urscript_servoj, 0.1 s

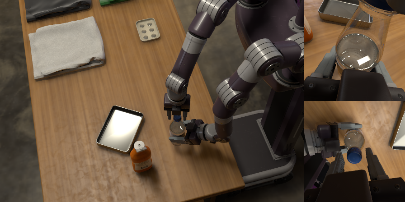R joints -39 62 11 66 0 40 -32, 456 130 204, 0 1 -100, 94 -34 0, 48. L joints 11 67 66 53 -44 -64 -4, 462 126 69, 71 -50 -50, -57 -82 1, 67. Torso joints 882. Camera 689 950 1668, -9 -53 -85, -97 25 -5
servoj([-0.6751, 1.0871, 0.1932, 1.1533, 0.0077, 0.7027, -0.5517]) # right
rq_move(125) # right
servoj([0.1915, 1.1631, 1.1584, 0.9176, -0.7662, -1.1147, -0.0741]) # left
rq_move(72) # left
set_torso([0.882])

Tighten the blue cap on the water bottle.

servoj([-0.6751, 1.0867, 0.1935, 1.1539, 0.0072, 0.7027, -0.5490]) # right
servoj([0.1909, 1.1626, 1.1594, 0.9175, -0.7642, -1.1154, -0.0768]) # left
rq_move(83) # left
